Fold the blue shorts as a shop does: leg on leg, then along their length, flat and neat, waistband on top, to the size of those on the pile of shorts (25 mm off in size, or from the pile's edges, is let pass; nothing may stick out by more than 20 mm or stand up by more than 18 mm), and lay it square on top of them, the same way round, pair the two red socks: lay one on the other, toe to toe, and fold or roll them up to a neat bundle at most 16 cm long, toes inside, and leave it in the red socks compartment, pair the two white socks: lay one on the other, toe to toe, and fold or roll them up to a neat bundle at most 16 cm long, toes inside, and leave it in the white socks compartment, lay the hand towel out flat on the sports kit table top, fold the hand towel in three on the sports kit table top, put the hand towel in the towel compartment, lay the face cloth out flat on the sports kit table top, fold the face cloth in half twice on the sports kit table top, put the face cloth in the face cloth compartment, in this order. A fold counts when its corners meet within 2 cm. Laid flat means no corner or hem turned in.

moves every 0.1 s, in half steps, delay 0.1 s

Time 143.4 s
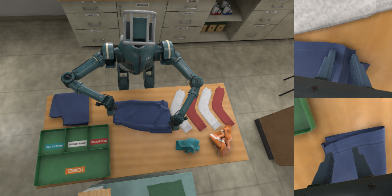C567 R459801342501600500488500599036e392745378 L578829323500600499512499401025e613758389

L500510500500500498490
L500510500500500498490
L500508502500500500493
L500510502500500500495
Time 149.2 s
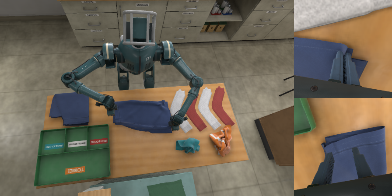C567 R460801342501600500488500599036e392745378 L578827322501600499512499401003e612757388

L490496482514500502500
L486500480516500502500
L486502480516500500500
L483504478516500500500
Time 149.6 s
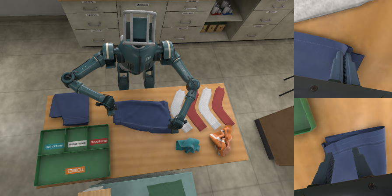C567 R460801342501600500488500599036e392744378 L575826318499600509512509401003e605757383

L483504476516500502500
L485504478514500502500
L488502484510500500500
L492502490
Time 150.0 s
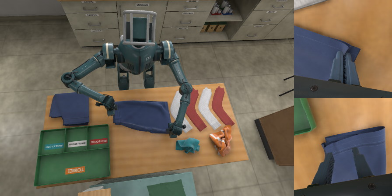C567 R460801342501600500488500599036e392744378 L572827313498598520512520403003e592759375

hold
hold
hold
R506516488500500500490
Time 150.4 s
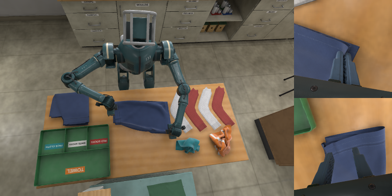C567 R460801342501600500488500599036e392744378 L571827313499598521512521403003e587760374

R513532474
R517548462
R519556458
R523562457498500500500
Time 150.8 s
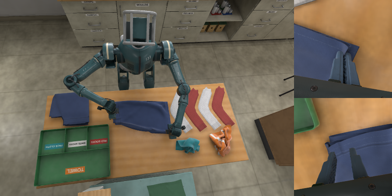C567 R462808336501600500488500599026e396747374 L571827313499598521512521403003e587760374

R523562461
R519552468
R513536476
R506518488
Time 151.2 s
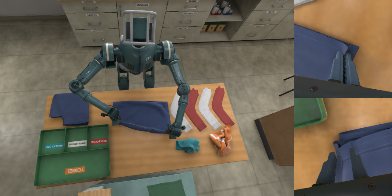C567 R467820328500600500488500599026e403752369 L571827312499598521512521403003e587760374

hold
R500500500
hold
L500500500500500500527
hold
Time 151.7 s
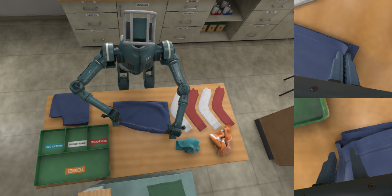C567 R467821327500600500488500599026e404753368 L571827313499598521512521403003e587760374

hold
hold
hold
hold
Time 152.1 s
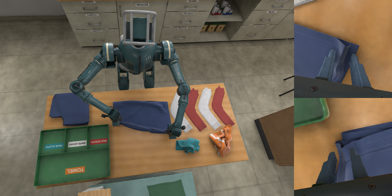C567 R467821327501600500488500599026e404753368 L571827313499598521512521403030e587760374

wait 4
R502490498500508500516 L502488500496500500512
R502480498500516500500 L502474500494498500500
R504472498500524500500 L502464498490496500500
R504472498500530500500 L500462498488494500500
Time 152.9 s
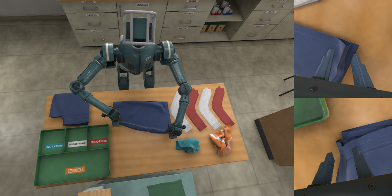C567 R467819327500600499493501600040e404753368 L571824313499598519512519403039e590758375

R506476496500532500500 L498466500490492498500
R506482496500532500500 L496470504494490498500
R508486496500530500500 L490476506496490500500
R510488496500530500500e508488494 L488478508496490500500
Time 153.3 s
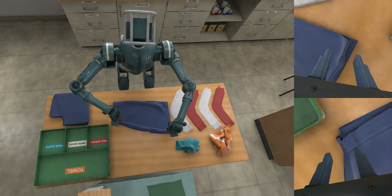C567 R468814326500600499516501599042e405751368 L571817313499599512518511402042e597754377

R510488496500532500500 L488480512498488500500
R510490494500532500500 L486480514498488500500
R512490494500530500500 L484480516496490498500
R512490494500530500500 L480480517496490498500
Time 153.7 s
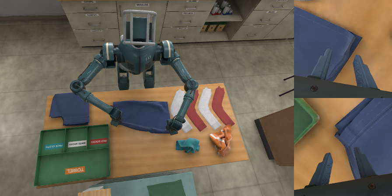C567 R470812325500600499538500592042e407749366 L568812315498600509526509404042e600752379

R512492496500532500500 L476484519496490500500
R514494494500532500500 L476488519496490500500
R514494494500530500500 L473488521496490498500
R516492494500532500500 L471488521496490498500
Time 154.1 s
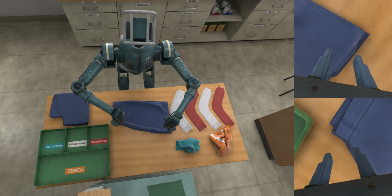C567 R473810324500600499558500581042e409749365 L564809319499600505533505406042e603750381

R516492494500532500500 L472490519498490500500
R516494492500530500500 L472490519498490500500
R514496492500530500500 L470492519496490500500
R516496494500532500500 L469494521496490498500
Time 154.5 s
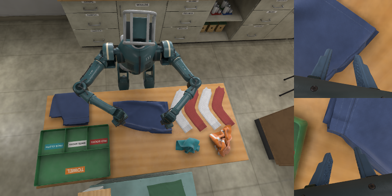C567 R476808322500600499575500566042e412748363 L558807323499600503540503409042e604748381

R514496494500532500500 L469496521496488498500
R514498494500530500500 L469496521496488500500
R514498492500530500500 L469496523496486502500
R514496492500530500500 L469496523496484504500
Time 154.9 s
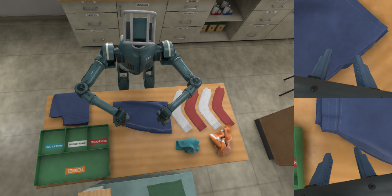C567 R479808321500600500588500547042e415748362 L551805328500600500548499412042e604748382

R512498492500532500500 L467500523496482504500
R512498492500532500500 L465502523498480504500
R514498492500532500500 L461502523498480506500
R516498492498530500500 L459500523496482506500
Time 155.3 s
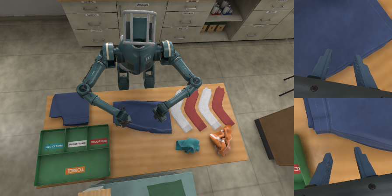C567 R481807320500600500597500525042e418748361 L545805333498600497559498419042e605748382

R516498494498530500500 L459502523496482504500
R514496494500532500500 L457502523496482504500
R512498494500532500500e516492496 L455502527496482504500e488494490
R512498492500530500500 L455498529496482504500
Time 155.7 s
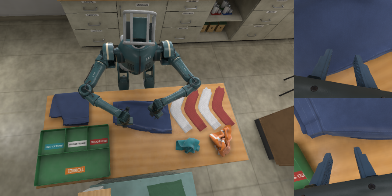C567 R484807318500600500600500502042e421748359 L536805338496600493570498428042e603748381

R512498492500530500500 L453496529496482504500
R514498492500532500500 L449496529496480504500
R514500492500532500500 L447498535496480504500
R512500492500530500500 L447498535496482506500
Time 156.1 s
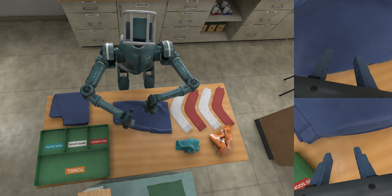C567 R487806317499600500598501479042e425747358 L526805344494599489579498439042e599747378

R512500494500528500500 L451500533498484506500
R512500494500524500500 L459504527498486504500
R510500496500520500500 L465504521498488502500
R508500496500514500500 L474502515498490502500
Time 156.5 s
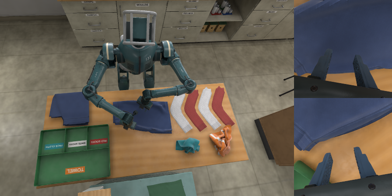C567 R489806315499600500591501459042e428747357 L516805351492599486586499449042e593748375

R504500498498508500500 L484500510
hold
L500500500
hold
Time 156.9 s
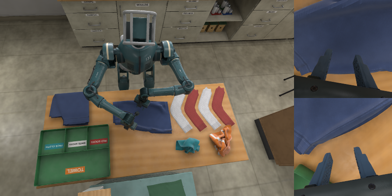C567 R490806315499600499588500453042e429747357 L512805353492598485588500453042e590748374

hold
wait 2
B499497502
B497494505
B496490509
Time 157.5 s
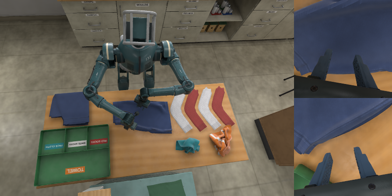C567 R490806315499600499588500453042e428747357 L512805353492598485588500453042e590748374

B495487511
B494484514
B492481516
B491478518
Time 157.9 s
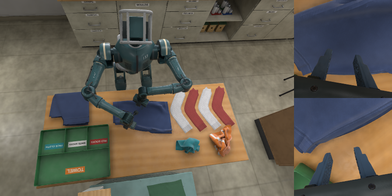C567 R489806316499600499590500457042e426747356 L509805355493599484590500456042e587748379

B490475520
B490473523
B489471525
B488469527
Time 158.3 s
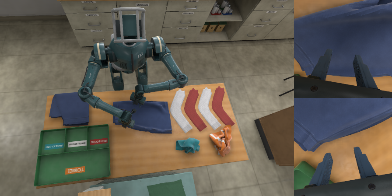C567 R486806319499600499593500462042e421747355 L504805359494598484592500462042e581748387

B487466528
B486464530
B485462531
B485461533
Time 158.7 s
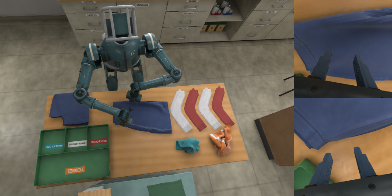C567 R482806321499600499596500470042e415747352 L497805363495598483595500470042e571748397

B485461533
B485460534
B485460534
B484459535
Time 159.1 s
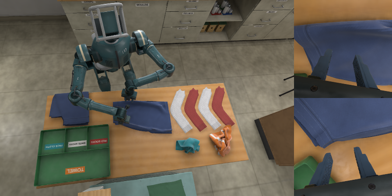C567 R478806324499600499598500480042e407747348 L488805367497598483598500479042e559748408

B484459534
B485459534
B485460533
B485461533
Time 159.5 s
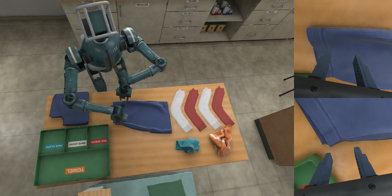C567 R473806326499600499599500490042e400747343 L478805370498598483599500490042e545748418

B486463531
B486464531
B486465530
B487467528
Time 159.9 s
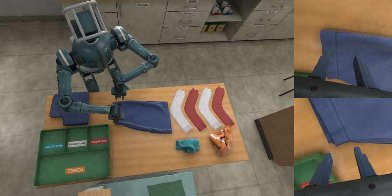C567 R468806328500600499600500499042e394747337 L470805372500598483600500499042e531748426

B488469525
R501500498 B489472524
B490474522
B491477520
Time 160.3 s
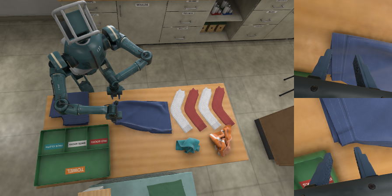C567 R464806329500600499600500507042e390747333 L462805373501598483600500506042e519748432

B492480517
B493483514
B494486511
B496489509
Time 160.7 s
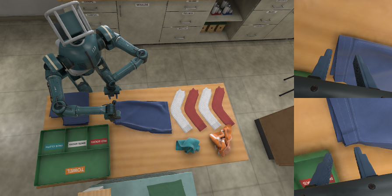C567 R462806329500600499599500511042e387747329 L458805373502598483599500511042e511748435

B497492507
B498495504
hold
hold
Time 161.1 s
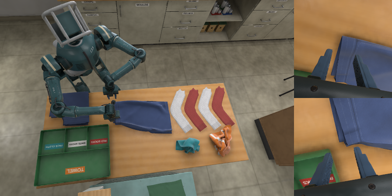C567 R460806329500600499599500513042e386747328 L456805373502598483599500513042e508748436

hold
E494502
E473509
E443519
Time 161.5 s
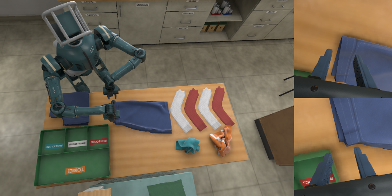C567 R460806329500600499599500513042e386747328 L456805373502598483599500513042e507748436

E417528
E409531
E424525
hold
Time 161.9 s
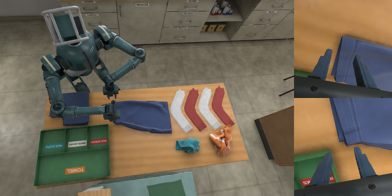C567 R460806329500600499599500513042e386747328 L456805373502598483599500513042e507748436

hold
hold
hold
hold
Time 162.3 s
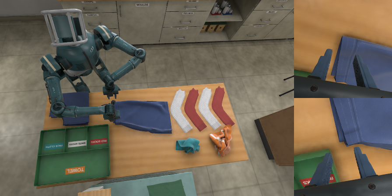C567 R460806329500600499599500513042e386747328 L456805373502598483599500513042e507748436

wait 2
R500512502500500500508 L500512498500500498508
R502524502500502498500 L503526495502502498500
R502538500501502496500 L506538491505502497500
R502544498501504496500 L508546491505502495500
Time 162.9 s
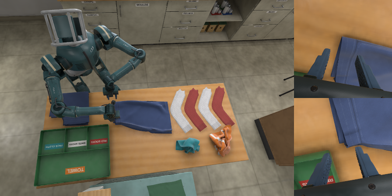C567 R460809330500600499599500513050e386748328 L456808373503599484599499512050e507749435

R502548500501504496500 L507550493503504495500
R506546501501504496500 L509550496503504496500
R504548501501502496500 L509550496505502497500
R504546503501502496500 L509548496505502497500
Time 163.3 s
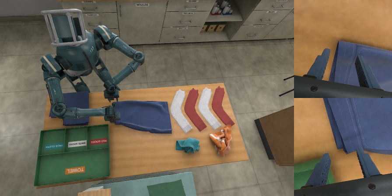C567 R461818330503600500599497510050e385753328 L458818371506599487599495510050e505754433

R501540504501502496500 L507538495503502496500
R501528504 L507526497
R502514502 L505512497500500498500
L502504498
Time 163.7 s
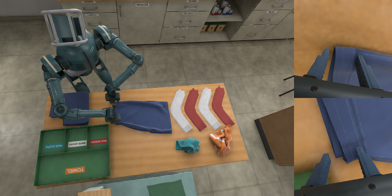C567 R461827330505600500599495509050e385758328 L459826370508599489599493509050e504758432

hold
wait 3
R500502500 L500502500
R500506500 L500504500
R500508500 L500508500
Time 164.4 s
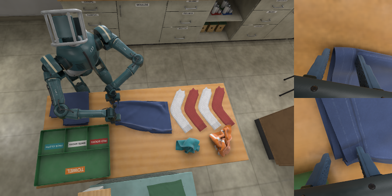C567 R462827330505600500599495509050e385758328 L460827370508599489599492509050e504758431

R500510500 L500508498
R500510500 L500508498
R500508500 L500508500
R500508500 L500510500
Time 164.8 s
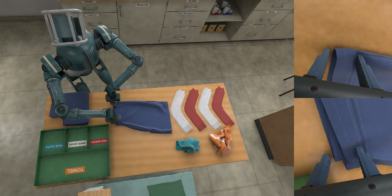C567 R462829330505600500599495509050e385759328 L460828370508599489599492509050e503759431

R500510500 L500508498
L500508498
R500508500
hold
hold
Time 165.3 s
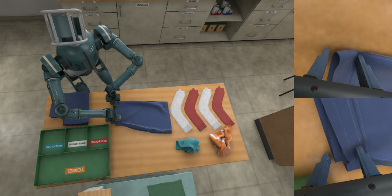C567 R462830330506600500599494509050e385759328 L460829370509599489599492509050e503759431

R500508500502500500460 L500506500500500500460
R500508500502500500460 L500506500500500500460
R500508500500502502460 L502506498500500500460
R496508499499502504490 L504506499500500500490
R496508499500500502490 L500506500500500500490
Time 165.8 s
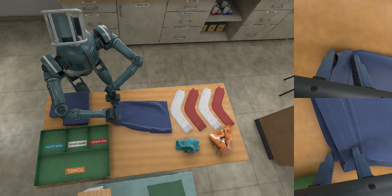C567 R462830330507600500599493508031e385760328 L460829370508599489599492509028e503759431

R496510499502500502490 L498508500502500500490
R496510499502500502490 L500508500502500500490
R496510499500500502490 L500508500500500502490
R496512499500500502491 L500508500500500502490
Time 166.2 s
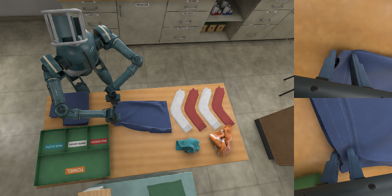C567 R462830330507600500599493508018e385759328 L460829370509599489599492508027e503759431

R496512499499500504494 L500508500502500500490
R496512499501500504495 L498508502502500500491
R496512499 L498508502500500502492
L498510502500500502495
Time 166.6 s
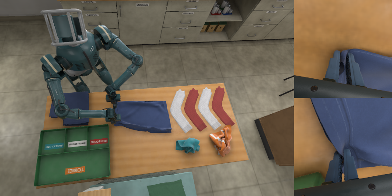C567 R462829330506600500599494508006e386759328 L460829369509599489599492509011e503759431

R496510499 L498510502502500502495
L498510502
hold
L498510502
R498510500500500502490 L498508502
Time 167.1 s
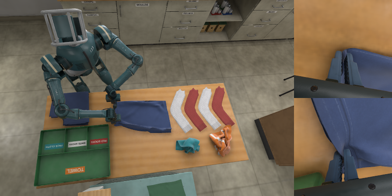C567 R462829330506600500599494508006e386759328 L460829369509599488599492509008e503759431

hold
hold
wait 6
R496500499 L500500502
R496486499 L500488502
